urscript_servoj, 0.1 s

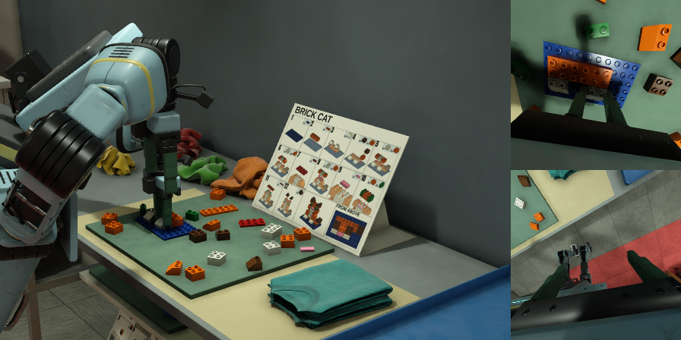R joints 27 125 47 119 -40 101 -129, 317 -294 1139, 0 0 -100, 0 -100 0, 110. L joints 127 53 -97 116 -89 85 74, 465 242 842, 0 0 -100, 19 -98 0, 31. Torso joints 329. Base. Camera -59 -1663 1613, 36 88 -31, 92 -38 -1
servoj([0.4791, 2.1760, 0.8138, 2.0854, -0.6896, 1.7605, -2.2494]) # right
rq_move(0) # right
servoj([2.2091, 0.9296, -1.6998, 2.0307, -1.5566, 1.4903, 1.2880]) # left
rq_move(184) # left
set_torso([0.329])
set_base([0.000, 0.000, 0.0000])

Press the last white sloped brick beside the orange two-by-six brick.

servoj([0.4753, 2.1775, 0.8128, 2.0849, -0.6911, 1.7578, -2.2504]) # right
servoj([2.2098, 0.9277, -1.7268, 2.0283, -1.5672, 1.4662, 1.2873]) # left
rq_move(255) # left
